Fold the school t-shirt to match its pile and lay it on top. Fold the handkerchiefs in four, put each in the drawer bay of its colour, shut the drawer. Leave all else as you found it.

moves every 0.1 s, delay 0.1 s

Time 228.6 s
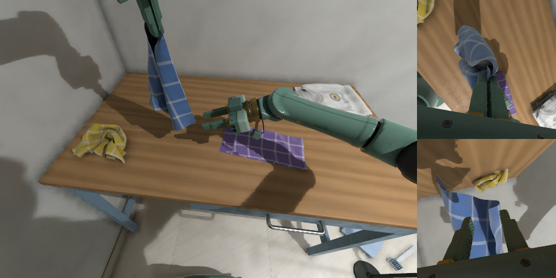C550 R495590344406534504496500400038e600563291 L473533352504596528574479564002e417505295 E500550

R477504498500498501500
R477505500
R481505500
R489503500500500500500
R496500499
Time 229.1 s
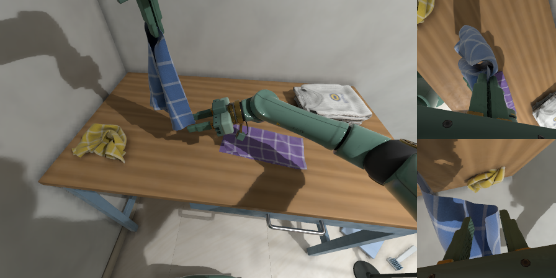C550 R484592343405532500500500400038e591569294 L473533352504596528574479564002e417505295 E500550

hold
hold
hold
hold
R500500500500500500462
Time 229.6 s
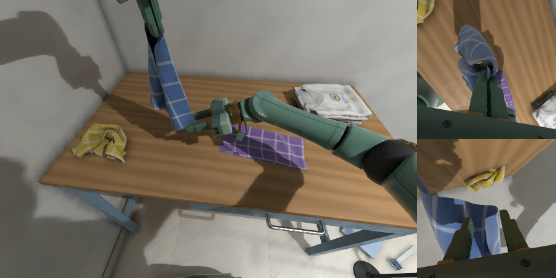C550 R484592343405532500500500400038e590570294 L473533352504596528574479564002e417505295 E500550

hold
R500499499
hold
hold
hold
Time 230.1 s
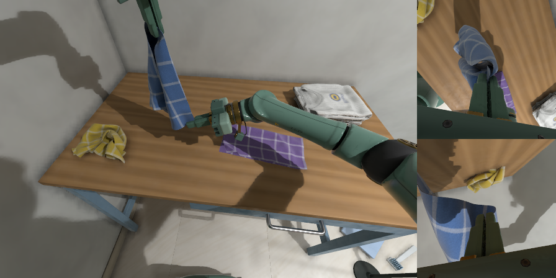C550 R484592343405532500500500400002e590570294 L473533352504596528574479564002e417505295 E500550

hold
hold
B499500500
B493497502
B480491507
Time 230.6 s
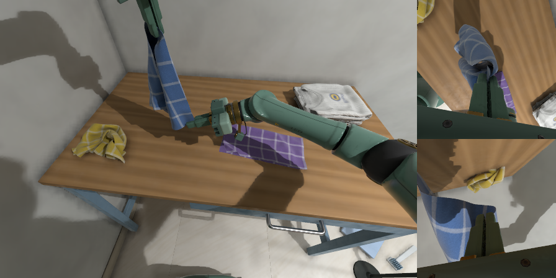C550 R484592343405532500500500400002e590569294 L473533352504596527574479564002e417505295 E500550

B469486511
B465484513
B470486511
B483492505
hold
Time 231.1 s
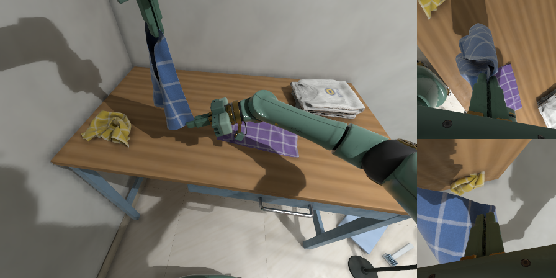C550 R484592344405532501499500400002e589570296 L473533353503596528574479564002e416505297 E500550

hold
hold
hold
hold
hold
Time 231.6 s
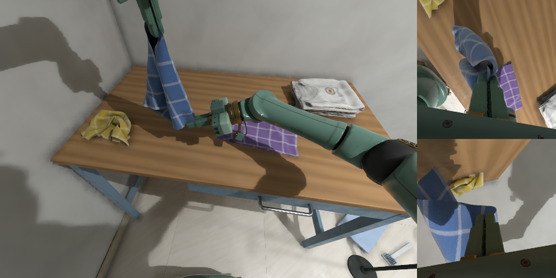C550 R484592343405532500500500400002e590570294 L473533352504596528574479564002e417505295 E500550

hold
hold
hold
R503498498500501497500 L497500499500498499500
R507498497501501493500 L493502498499497499500
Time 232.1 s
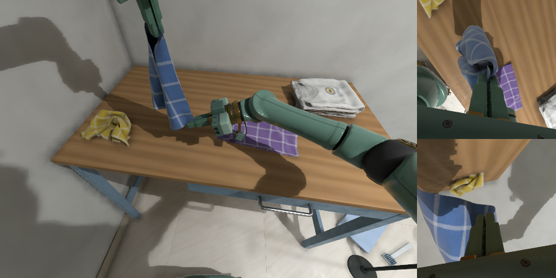C550 R484592343405532500499500400002e590570294 L473533352504596528574479564002e417505295 E500550

R511496494501501490500 L489503496499495498500
R514495493501502488500 L487505496499493498500
R516492493501503485500 L484506496498492498500
R516489494501503483500 L483507496498492497500
R516487493501503482500 L482508495498491497500
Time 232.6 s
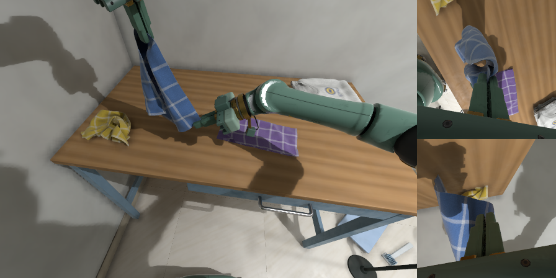C550 R491589340414551505495503400002e597556296 L466536351504597526565478573002e411506293 E500550

R515485493501503482500e503450504 L481508495498491497500
R513483493501503482500e499450503 L481507495498490497500
R512481493501503482500e494452502 L481507495498490497500
R510480494501504482500 L480507495498491497500
R508477496501504482500 L479507496498491497500
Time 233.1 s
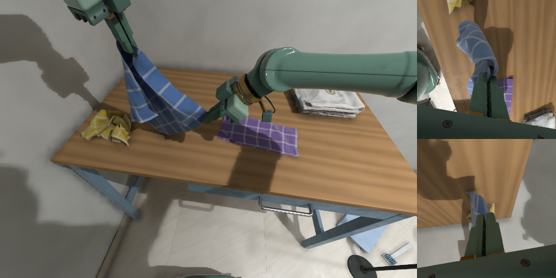C550 R498581337435575512490507401002e598532297 L456540349506597524550477584002e402508290 E500550

R507476496501503482500 L480507496498491497500
R506474496501503481500 L480507497498490497500
R503472497501504481500 L481507496498490497500
R500470497501504482500 L481507495498491497500
R499469498501503482500 L481507496498491497500
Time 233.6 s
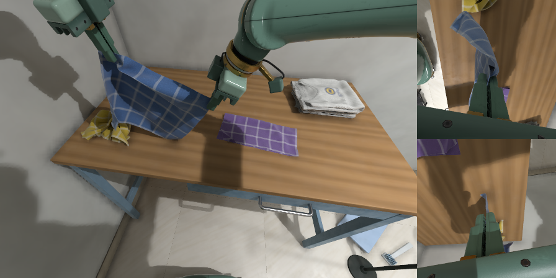C550 R502568336465592518486513402002e588510297 L446545347507597521533477592002e394511285 E500550

R498469498501503483500 L482507496498491497500
R496472499501503485500 L484506496498492497500
R496475499501503486500 L486505496499493498500
R495479499501502489500 L488504497499494499500
R496484499501501492500 L491503498499496499500
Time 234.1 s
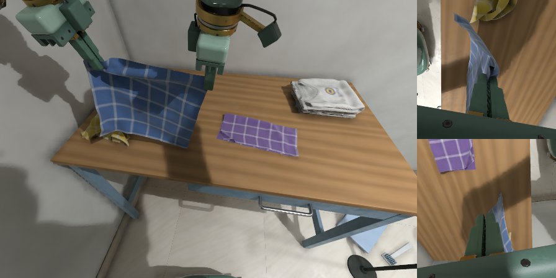C550 R500553335493598520486519403002e571494293 L437548345509598520518479596002e388514281 E500550

R498491499500501495500 L495502498
L498500499500499500500
hold
hold
hold
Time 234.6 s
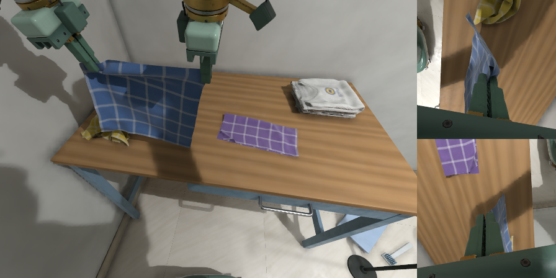C550 R499550335499598521486520403002e565491291 L435549345510598519515480597002e386515279 E500550

hold
hold
hold
hold
L500500499
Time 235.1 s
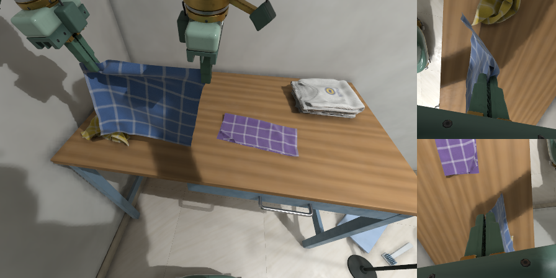C550 R499550335498598521486520403002e565491291 L435549345510598519515480597002e386515279 E500550

hold
hold
hold
hold
hold
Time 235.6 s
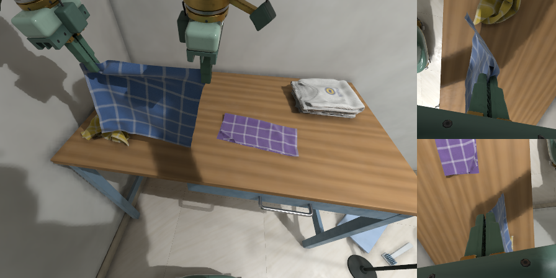C550 R499550335498598520486520403002e565491291 L435549345510598519515480597002e386515279 E500550

hold
hold
hold
hold
R500499500 L500500500
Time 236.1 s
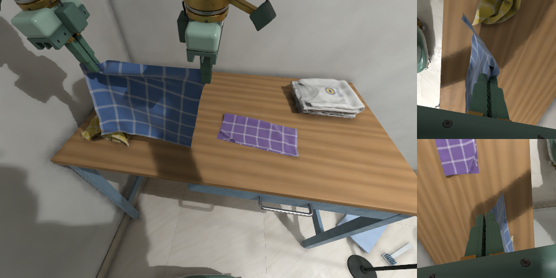C550 R499550335498598521486520403002e565491291 L435549345510598519515480597002e386515279 E500550

R499498501 L500505501499500497500
R498496502501500500500e497497497 L501512502499500494500
R497494503 L501519503498500492500
R497492504502500500500 L502522503498500490500
R497492505 L505524503497500488500
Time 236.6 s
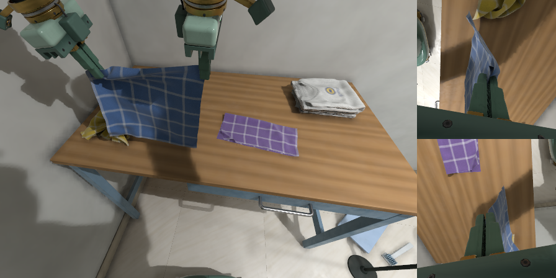C550 R498548336498598521486521403002e564490291 L435555346519597517514481597002e384519279 E500550

R497491505502500500500 L508526504496500486500
R496491507502500500500 L511528504496500484500
R496490508503500500500 L514529504496500483500
R495490507503500500500 L517529504496500483500e498522500
R495489506503500500500 L520529503496500483500e500522501
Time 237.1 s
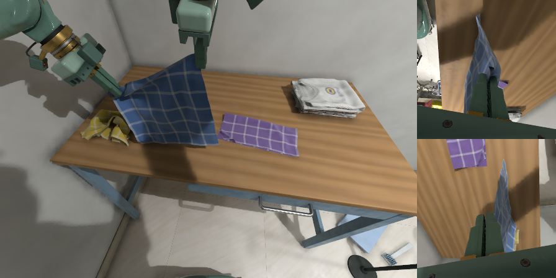C550 R496543340498597525486525404002e561489290 L441570348544589510509485598002e382530279 E500550

R495488507 L522527503496499483500e501523501
R495488507502500500500 L524525502496500482500
R495489507503500500500 L526523502496500482500
R495489507503500500500 L528521502496500482500
R495489506503499500500 L530518502495500483500
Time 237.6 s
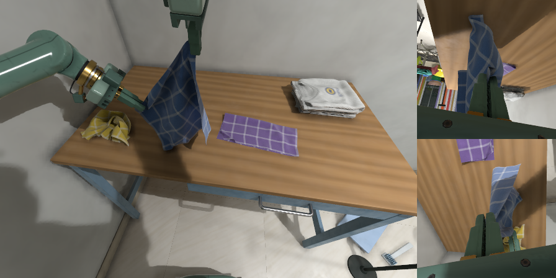C550 R493538344499596529486529405002e556489290 L454583350570571504505490599002e384543282 E500550

R495489507 L532515502496500483500
R496489507502500500500 L532512502496500484500e515531505
R496490506502500500500 L531510501496500485500e517535504
R496491506503500500500 L529507500496499487500e518533503
R497492505 L526505500497499489500e517528501
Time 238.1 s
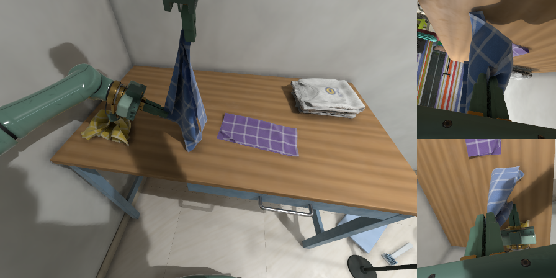C550 R491533348499595532487532406002e552489290 L470590351588548499503497600002e391558285 E500550

R498493504 L521504500498500491500e515521502
R498494503501500501500 L516503500499500493500e512516502
L509502500499500497500
R500497500501500500500
hold
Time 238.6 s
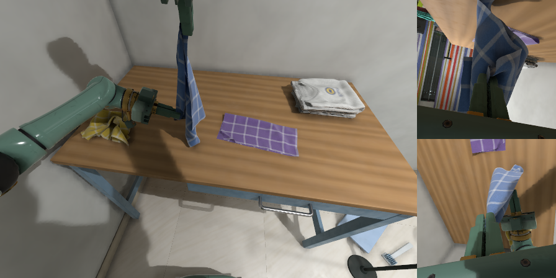C550 R490531350498594534487533407002e549490290 L478591352593536498503499600002e398568286 E500550

hold
hold
L500501499500500500540
L500501499500500500540
L501500499500500500530
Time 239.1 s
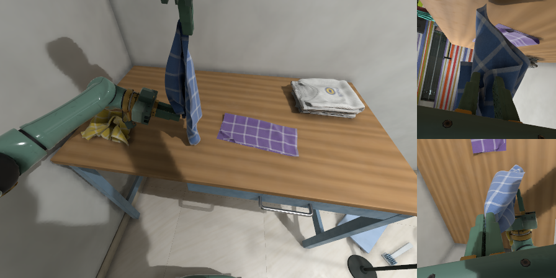C550 R490531350499594534487534407002e549490290 L478591352594535498502500600035e398569286 E500550

R500499499 L501499499
hold
hold
R500500499
hold
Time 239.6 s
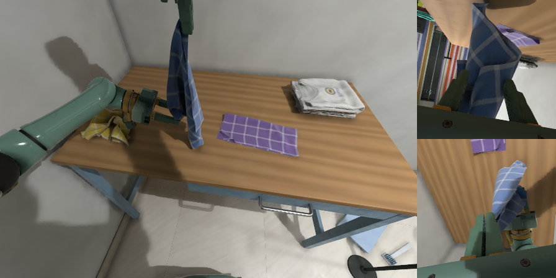C550 R490531350499594534487534407002e549490290 L478591352593535498502500600050e398569286 E500550

hold
hold
hold
hold
hold
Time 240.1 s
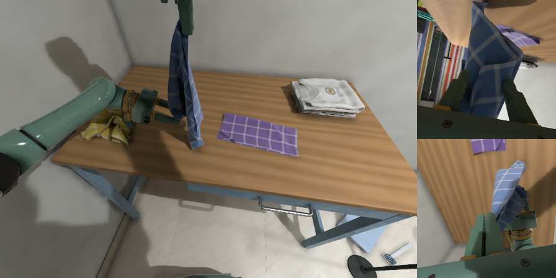C550 R490531350499594534487534407002e549490290 L478591352593535498502500600050e398569286 E500550

hold
hold
hold
hold
hold
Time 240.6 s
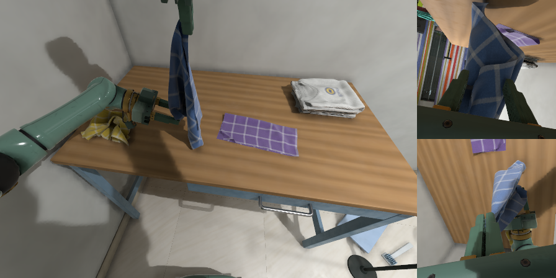C550 R490531350499594534487534407002e549490290 L478591352593535498502500600050e398569286 E500550

L493500498
L485501496e495506493
L478501495e494510490
L477502495e494509490
L478502496e495507492
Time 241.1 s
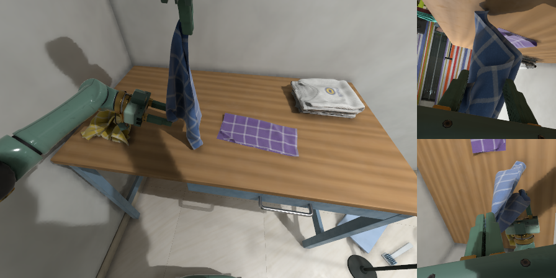C550 R490531350499594534487534407002e549490290 L471592350593536498502500600050e396571283 E500550

L481502496e497507493
L489501497e499505496
L497500499
hold
hold
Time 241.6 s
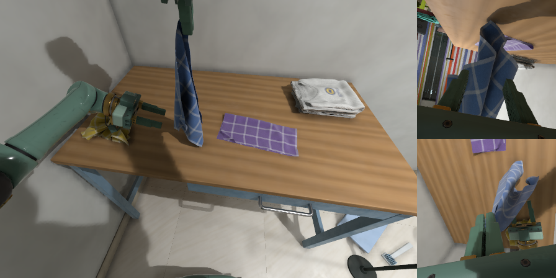C550 R490531350499594534487534407002e549490290 L465593349593535498502500600050e394574280 E500550

hold
hold
hold
hold
hold
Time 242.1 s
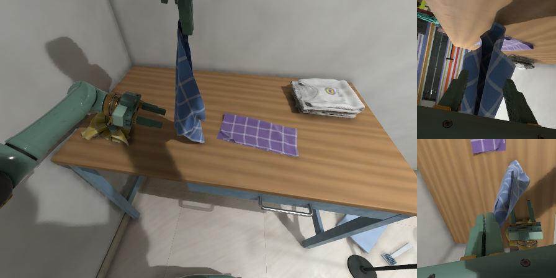C550 R490531350499594534487534407002e549490290 L465593349593535498502500600050e394574280 E500550

hold
hold
hold
hold
hold
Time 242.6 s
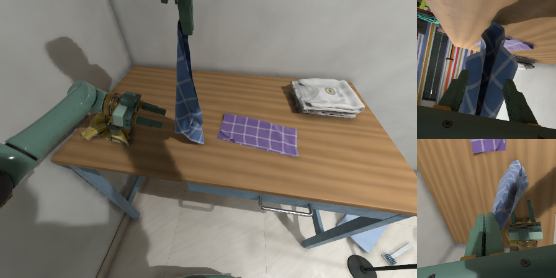C550 R490531350499594534487534407002e549490290 L465593349593535498502500600050e394574280 E500550

hold
hold
hold
hold
hold
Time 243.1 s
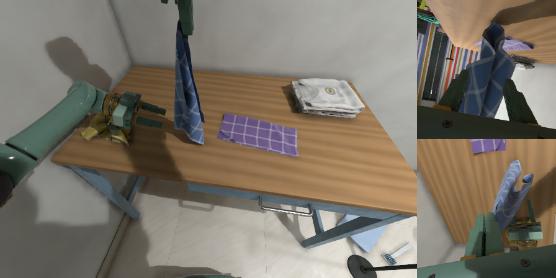C550 R490531350499594534487534407002e549490290 L465593349593535498502500600050e395574280 E500550

hold
hold
hold
hold
hold
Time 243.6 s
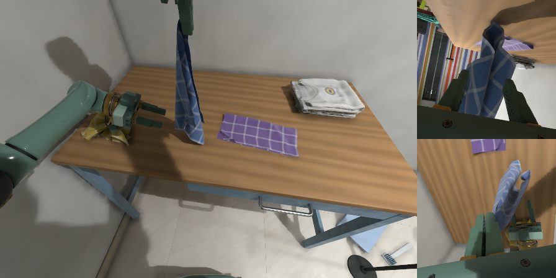C550 R490531350499594534487534407002e549490290 L465593349593535498502500600050e394574280 E500550

hold
hold
hold
hold
hold
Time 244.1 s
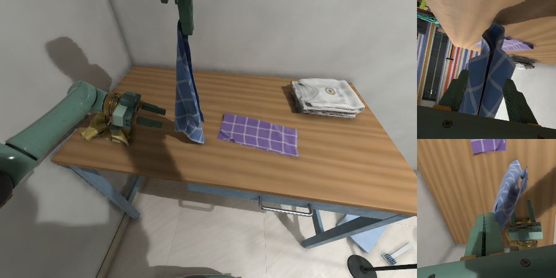C550 R490531350499594534487534407002e549490290 L465593349593535498502500600050e394574280 E500550

hold
hold
R500499499500502501500 L501499499
R500499499500504502500 L501499498500498500500
R501499500500506502500 L501499497500496500500
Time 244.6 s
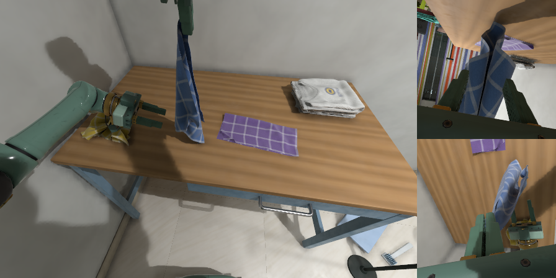C550 R490531350498594534485533407002e549490289 L465593349593535498502500600050e394574280 E500550

R501499500500507502500 L500498497500496500500
R500499500500508503500e501504503 L500498497500495500500
R500498500500509504500 L501498497500495500500
R501499501500510504500 L501499496500494500500
R501499501500510504500 L500499497501493500500
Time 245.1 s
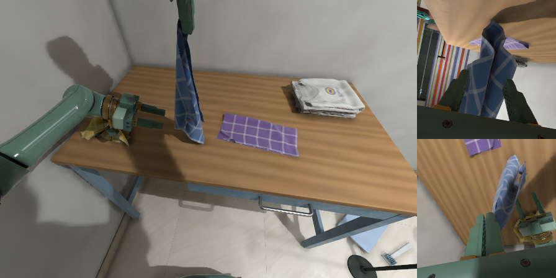C550 R490530351498594534469532410002e549490290 L465592348593536506493500600050e391575276 E500550

R500499501500511504500 L500499496500493500500
R500499501500512504500 L501498496500493500500
R500499502500513505500e500504503 L501499496500492500500
R500498502501513505500 L501499496500492500500
R501499501500514505500 L501499495500492500500
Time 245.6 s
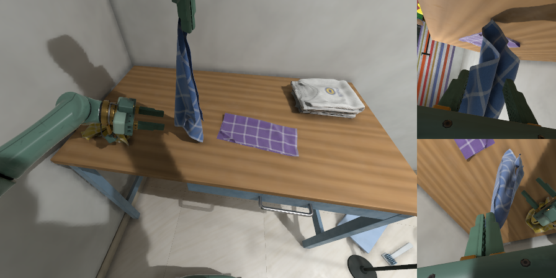C550 R490530352498594534448528419002e549490290 L465592346591536520479500598050e386575270 E500550

R501498501500515505500 L501498495500491500500
R501498501500515506500 L501499495501491500500
R501499501500515506500e501503503 L501499496501491499500
R501499502500514506500 L501499496500491500500
R501500502500514506500 L501499495500491500500
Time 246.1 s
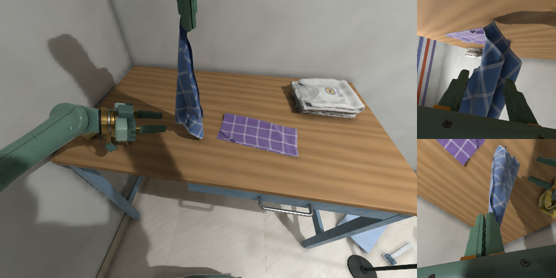C550 R490530353498594535426522436002e549491290 L466591344587535534464499593050e381575263 E500550

R500499501500515506500e499501501 L500499494500491500500
R500498501500515505500 L500498494500491500500
R501498502500515505500e498505504 L500498496500491500500
R501499502499515506500 L500498496500491500500
R501499502498515506500 L501499495500491500500
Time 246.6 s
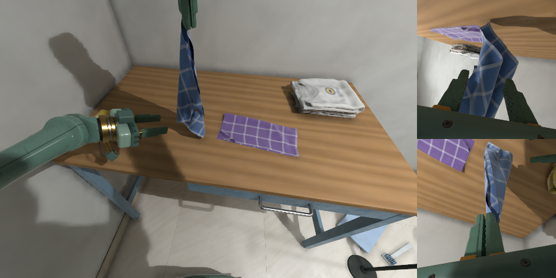C550 R491530354498594535410513459002e548492291 L466591342580536549448499586050e377571259 E500550

R501499501499514506500e499504503 L501497494501491499500e495494495
R500499501499514506500 L501498493500491499500e497499494
R501499501499515506500e499504503 L501498494500491500500e500506493
R501498501499515506500 L501499495500492500500
R501499501499514506500 L500498495500491500500
